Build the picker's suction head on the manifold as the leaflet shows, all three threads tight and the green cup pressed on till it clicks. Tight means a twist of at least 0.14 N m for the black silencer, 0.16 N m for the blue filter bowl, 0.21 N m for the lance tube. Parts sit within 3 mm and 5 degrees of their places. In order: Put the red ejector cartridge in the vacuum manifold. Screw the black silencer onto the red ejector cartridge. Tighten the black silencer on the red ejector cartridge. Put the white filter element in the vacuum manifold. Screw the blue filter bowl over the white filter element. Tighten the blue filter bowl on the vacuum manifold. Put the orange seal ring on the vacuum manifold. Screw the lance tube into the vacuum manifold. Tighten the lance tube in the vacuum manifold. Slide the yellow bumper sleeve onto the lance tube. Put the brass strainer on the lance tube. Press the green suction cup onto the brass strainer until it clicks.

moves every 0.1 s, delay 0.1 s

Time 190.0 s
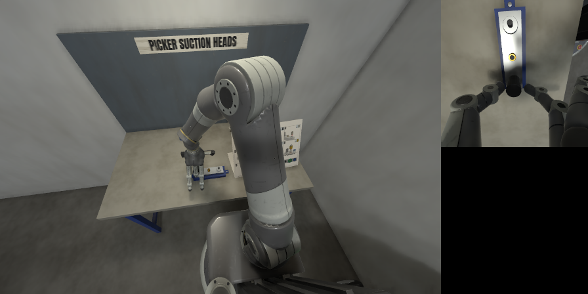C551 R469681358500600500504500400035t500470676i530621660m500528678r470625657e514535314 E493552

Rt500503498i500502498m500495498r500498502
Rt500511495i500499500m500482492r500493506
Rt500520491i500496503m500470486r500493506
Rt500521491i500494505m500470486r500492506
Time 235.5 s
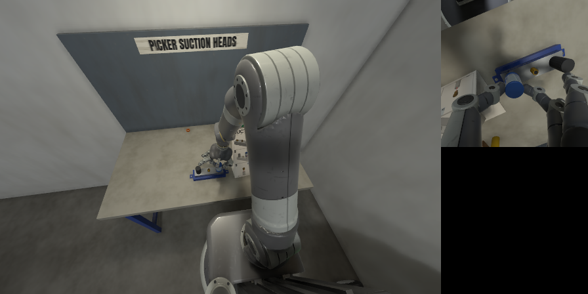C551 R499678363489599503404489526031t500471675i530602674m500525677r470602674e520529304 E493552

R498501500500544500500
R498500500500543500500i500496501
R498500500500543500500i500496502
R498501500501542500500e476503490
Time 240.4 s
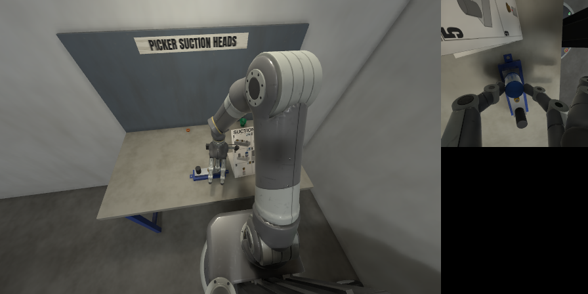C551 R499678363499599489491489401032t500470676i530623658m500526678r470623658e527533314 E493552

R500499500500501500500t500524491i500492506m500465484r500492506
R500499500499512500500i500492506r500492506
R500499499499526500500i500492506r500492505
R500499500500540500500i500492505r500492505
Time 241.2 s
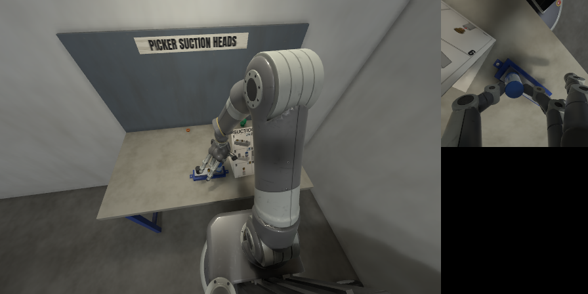C551 R499678363491599493423489438031t500471675i530605672m500525677r470604672e526531311 E493552

R499499500500551501500i500502498
R499499500500548501500e489496488
R499499499500546500500
R499499499500546500500
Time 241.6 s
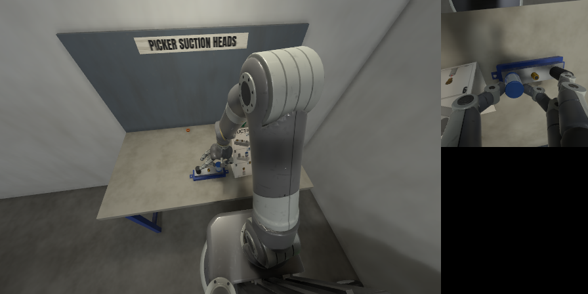C551 R499678363489599500401489502031t500471675i530599676m500525677r470597676e522530306 E493552

R499499499500545500500
R499499500500543500500
R499499500500543500500
R498499500501543500500
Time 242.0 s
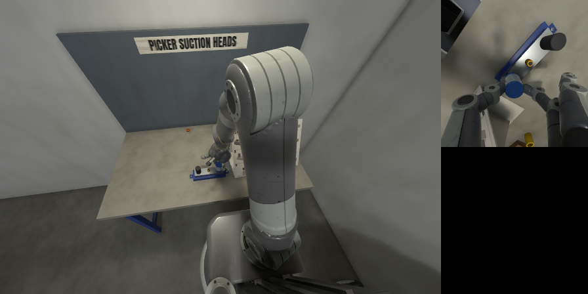C551 R499678363492599508432489572031t500471675i530601674m500525677r470597676e516529301 E493552

R498499500501543500500
R499499500500539500500e479503491
R499499501500532500500
R499499501501520500500
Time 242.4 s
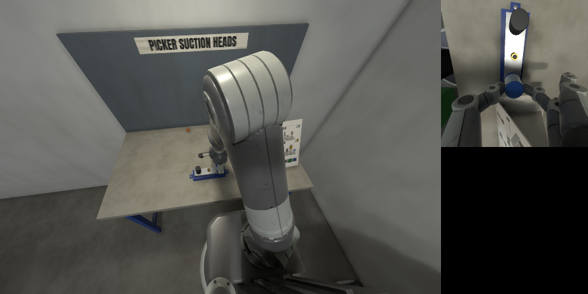C551 R499678363499599511489489599031t500471675i530601674m500525677r470597676e508530298 E493552

hold
hold
Rt500521493i500506497m500468487
Rt500510497i500503498m500485495
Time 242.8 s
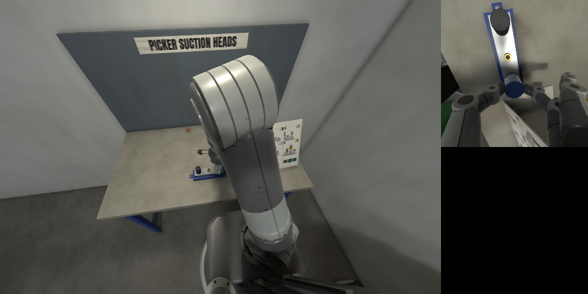C551 R499678363501599511508489599031t500471675i530601674m500525677r470597676e505530296 E493552

R499499501500500500500t500499500i500499500m500500501
Rt500498500i500496502m500501500
Rt500498500i500499501m500503500
Rt500497500m500504499
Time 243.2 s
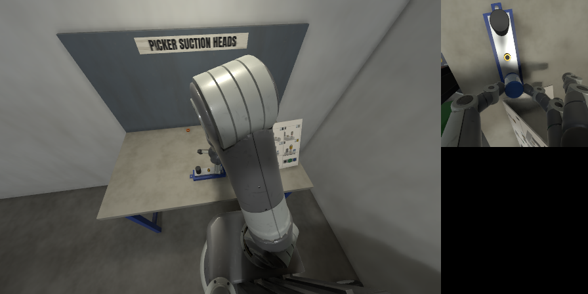C551 R499678363500599511508489599035t500469676i530602674m500527678r470597676e505530296 E493552

Rt500493500i500507496m500509500r500510494
Rt500492500i500514490r500516490
R501501500t500496500i500512492m500505500r500520487
Ri500514489r500517488
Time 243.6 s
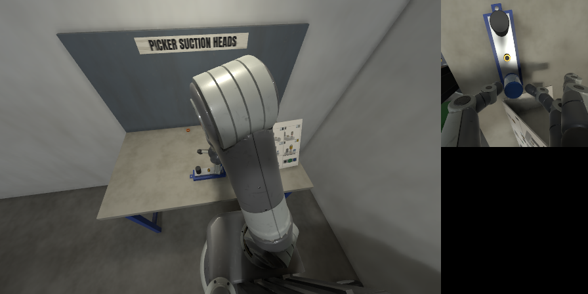C551 R498678363501599511508489599047t500463676i530608670m500534678r470605671e506530296 E493552

R501500500500499500500r500512491
R500500500500489500500i500507494r500507494
R500500500500475500500i500505495r500504497
R501500500500465500500i500504497r500502498
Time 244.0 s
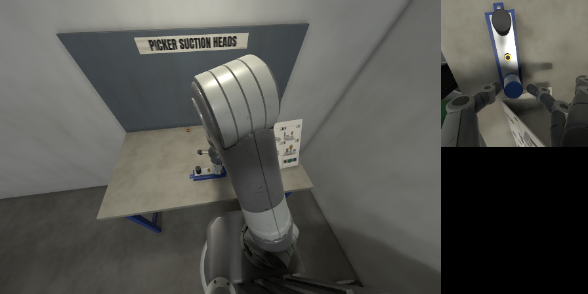C551 R499678363500599512500488599051t500461676i530621660m500535678r470622659e507530297 E493552

R501499500500459500500r500501499
R500499499500457500500
R500500500500457500500r500504496
R500500501500457500500r500505496
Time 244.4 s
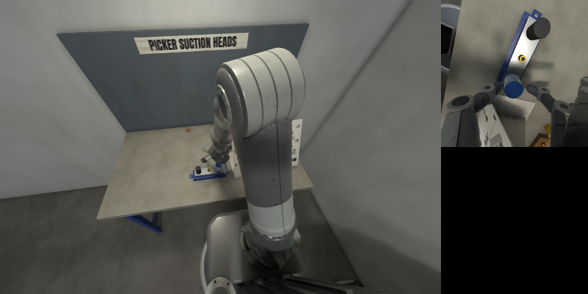C551 R498678363494599510444489582051t500461676i530625657m500535678r470621660e515529300 E493552

R501500500500456500500
R501500500499454500500r500503497e511502510
R500499501499453500500
R499500501500451500500
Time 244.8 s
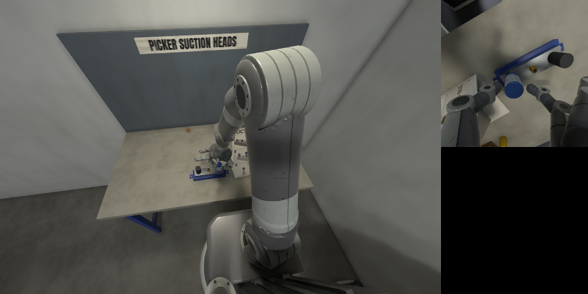C551 R499678363489599503404489527051t500461676i530625657m500535678r470625657e521529305 E493552

R500500500500449500500
R501500500499447500500
R500500501500445500500
R500501501500443500500e503505511
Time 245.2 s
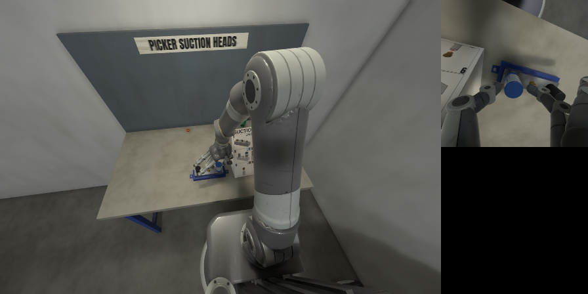C551 R498678363490599494413489451051t500461676i530625657m500536678r470625657e526531310 E493552

R500500500500444500500
R499500500500455500500
R500500500500468500500
R500500500499483500500
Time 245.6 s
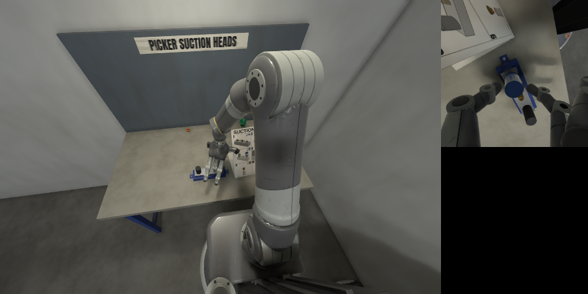C551 R499678363497599489476489404051t500461676i530625657m500536678r470625657e528533314 E493552

R499500500500494500500
hold
R500500500500501500500
Rt500503500m500497500
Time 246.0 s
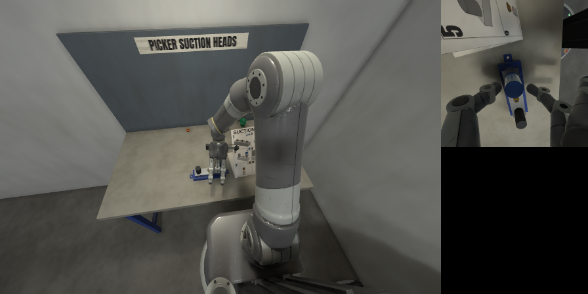C551 R498678363499599489492489401051t500461676i530625657m500536678r470625657e528533314 E493552

Rt500511500m500489500
Rt500512500m500488500
Rt500508500m500494500
Rt500505499i500498502m500493498r500498502
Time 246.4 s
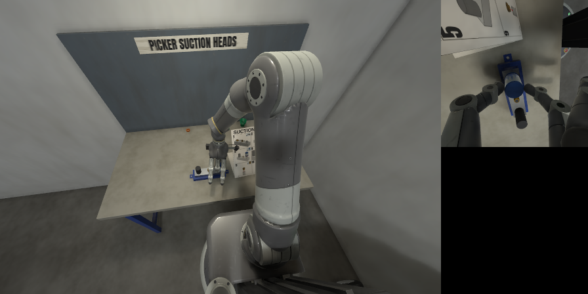C551 R499678363499599489491489401035t500469676i530625657m500527678r470625657e528533315 E493552

Rt500512496i500495504m500480493r500493506
Rt500521492i500493506m500468486r500493506
Rt500522491i500493506m500466485r500492506
R500499500500501500500t500524491i500492506m500465484r500492506
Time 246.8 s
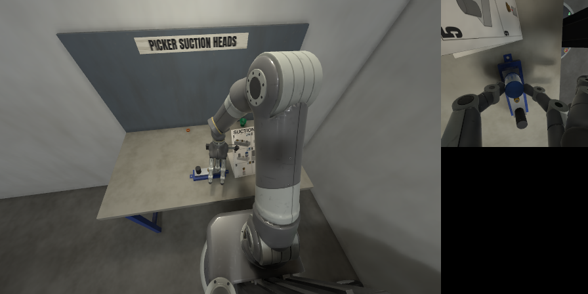C551 R499678363499599489491489401031t500471676i530620661m500525678r470620661e528533315 E493552

R500499499500513500500i500492506r500492506
R500499499500528500500i500492506r500492505
R500499500500542500500i500492505r500492505
R500499500500552500500i500494504r500492505
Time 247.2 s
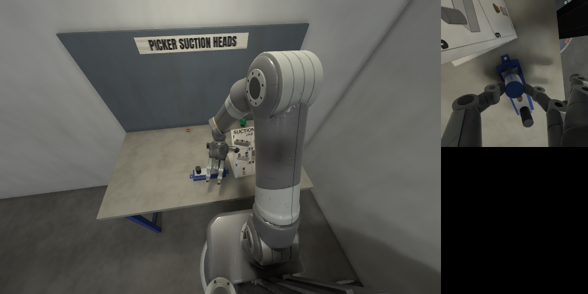C551 R499678363497599489470489405031t500471675i530611668m500525677r470611668e528533314 E493552

R500499499500555500500i500497502r500492505
R500499499500554500500i500497502r500492505e492495488
R500499499500553501500i500498501r500494503
R499499500500552501500
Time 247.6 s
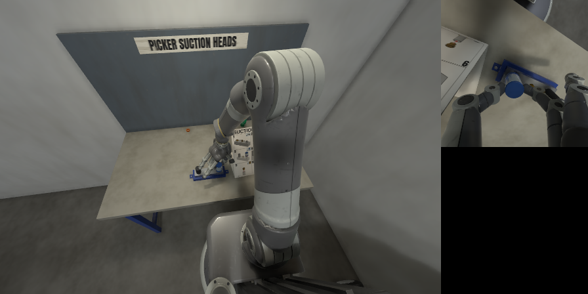C551 R499678363490599495410489457030t500471675i530606672m500525677r470601674e525531310 E493552

R499499499500550500500
R499499499500547500500i500498501r500498501
R499499499500545500500
R499499500500544500500
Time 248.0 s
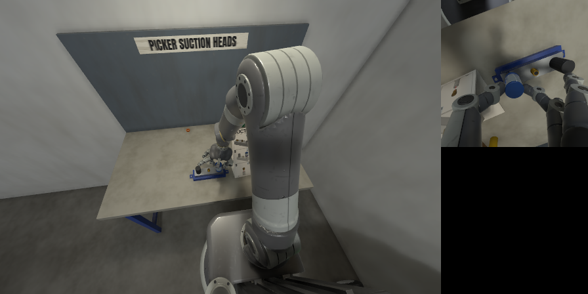C551 R499678363489599504406489532030t500471675i530604673m500525677r470597675e521529305 E493552

R498499500500544500500i500498501r500498500e483499489
R499499500500543500500
R499499500501543500500
R499499500501543500500i500498501
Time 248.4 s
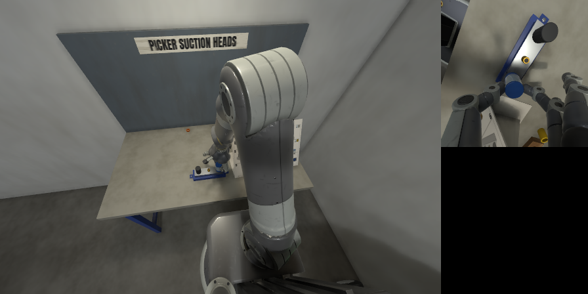C551 R499678363493599509441489580030t500471675i530602674m500525677r470594676e514529301 E493552

R499499500500537500500
R499499501500530500500e481504493
R499499501501517500500
R499499501501506500500
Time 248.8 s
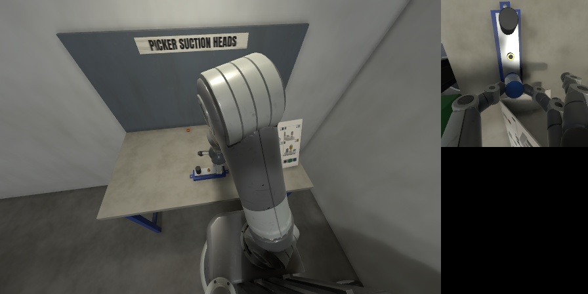C551 R499678363500599511502489599030t500471675i530600675m500525677r470594676e506530297 E493552

hold
R499499501500499499500
hold
hold
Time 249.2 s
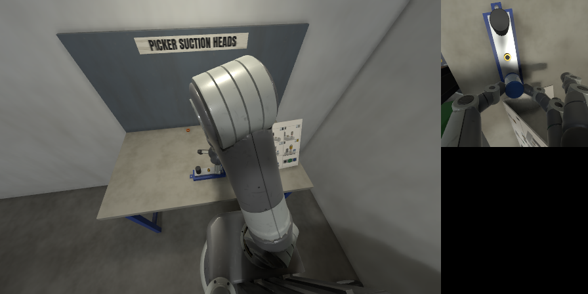C551 R499678363501599511508489599031t500471675i530600675m500525677r470594676e505530296 E493552

Rt500519494i500499500m500472489
Rt500507498m500489497
Rt500499500i500501500m500501500
Rt500498500i500501500m500502500
Rt500497500m500503500
Rt500497500m500503500
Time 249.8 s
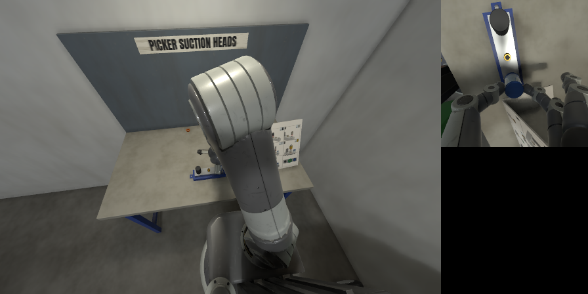C551 R499678363501599511508489599035t500469676i530600674m500527678r470594676e505530296 E493552

Rt500493500i500511493m500508500r500513493
Rt500493500i500518488r500517491
Rt500496500i500518487r500521488
R501501500i500513490r500514491
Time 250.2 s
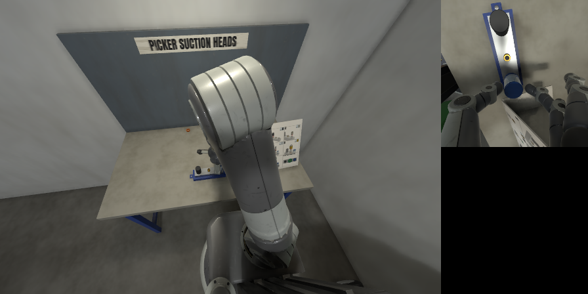C551 R498678363501599512507488599047t500463676i530609669m500534678r470604671e505530296 E493552

R501501500500498500500i500509493r500512491
R501500500500487500500r500509493
R500499500500473500500i500503497
R501500499500463500500
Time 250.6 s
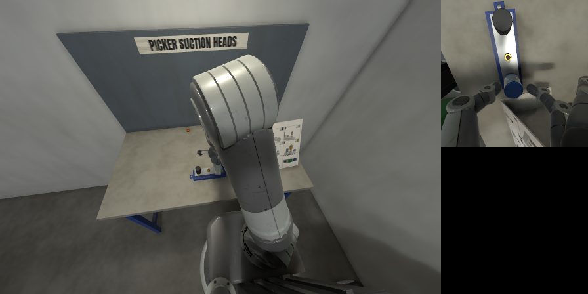C551 R499678363500599512499488599050t500462676i530624658m500536678r470622660e507530297 E493552

R500500500500458500500i500501499
R500500500499457500500i500503497
R500499500499457500500i500503497
R501499500500456501500i500505496
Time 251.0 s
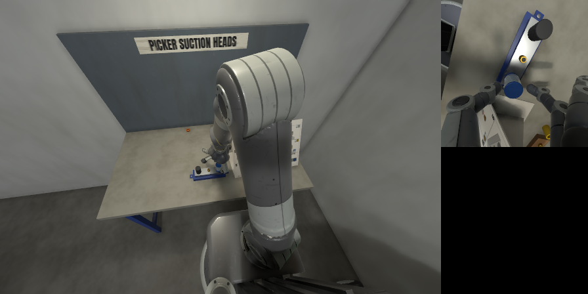C551 R498678363495599510448488585050t500462676i530621660m500536678r470624657e515529301 E493552

R501500500500455501500i500503497
R500500501500454500500
R500500501500453500500i500504496e508503511
R500500500499451500500i500503497
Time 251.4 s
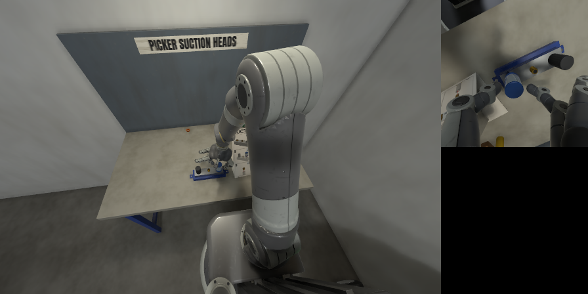C551 R498678363489599504406489532050t500462676i530621660m500536678r470624657e522529305 E493552

R500500500499449500500
R500500501500446500500
R500500501500444500500i500503497
R500500500500444500500
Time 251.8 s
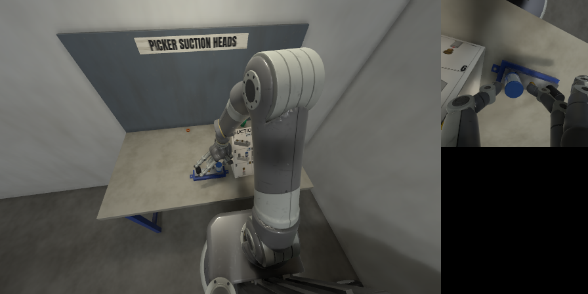C551 R498678363490599494416489447050t500462676i530619662m500536678r470624657e526531310 E493552

R500500500500447500500i500503497
R500500501500457500500i500506494
R499500500500470500500e498503504
R499500500500485500500i500507494
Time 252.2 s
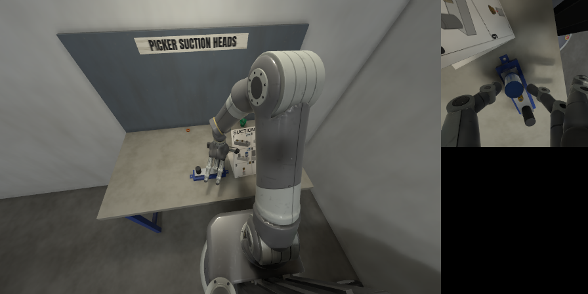C551 R499678363497599489478489403050t500462676i530618663m500536678r470624657e529533315 E493552

hold
Ri500504497
Ri500503497
Rt500505500m500495500
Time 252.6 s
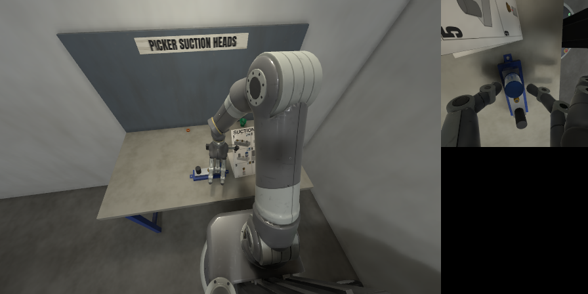C551 R499678363499599489492489401050t500462676i530623659m500536678r470624657e528533315 E493552

Rt500512500m500488500
Rt500512500m500488500
Rt500501500m500498500
Rt500507498i500496503m500489496r500498501
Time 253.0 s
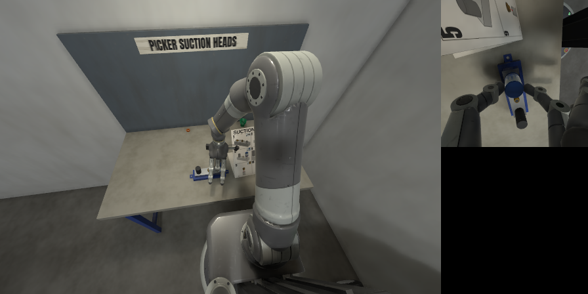C551 R499678363499599489491489401037t500468676i530625657m500529678r470624657e528533315 E493552

Rt500516494i500493506m500476490r500495504
Rt500524491i500493506m500466485r500493506
Ri500492506r500492506
R500499500500503500500t500524491i500492506m500466485r500492506
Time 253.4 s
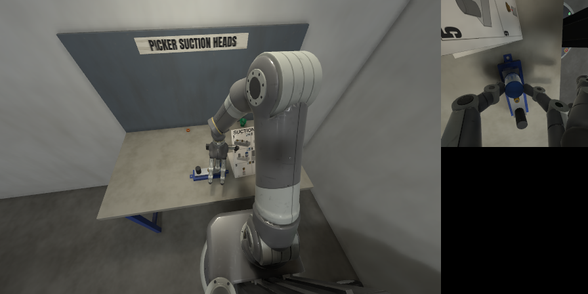C551 R499678363499599489491489401031t500471675i530619661m500525677r470620661e528533315 E493552

R500499500500516500500i500492506r500492506
R500499500500531500500t500523492i500492505r500492505
R500499499500544500500i500492505r500492505
R500499499500553500500i500492505r500492505
